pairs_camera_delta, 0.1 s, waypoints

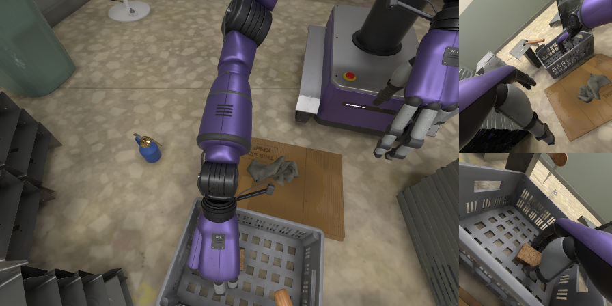R -7 349 680, 0 53 85, -6 85 -53, 57, tips 27 37 218, 42 119 219, 11 119 219, -17 75 98, -39 73 89. L 449 -85 608, 0 53 85, 27 -82 51, 168, tips 26 19 216, 41 -182 218, 11 -183 219, -17 -70 116, -37 -69 105. Camera 803, 0 -53 -85

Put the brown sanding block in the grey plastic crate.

R: position x=+0 y=+4 z=+6 grip=-14 thumb thumb_x=+2 thumb_y=+18 thumb_z=-3 index index_x=-1 index_y=-9 index_z=-2 middle middle_x=+0 middle_y=-8 middle_z=-2 ring ring_x=-1 ring_y=+0 ring_z=+0 little little_x=+1 little_y=+0 little_z=+0 | L: position x=-1 y=-1 z=+0 rotation rx=-0.2 ry=+0.3 rz=+0.1 thumb thumb_x=+0 thumb_y=+0 thumb_z=+0 index index_x=+0 index_y=+0 index_z=+0 middle middle_x=-1 middle_y=+0 middle_z=+0 ring ring_x=-1 ring_y=-1 ring_z=+0 little little_x=+0 little_y=+0 little_z=+0
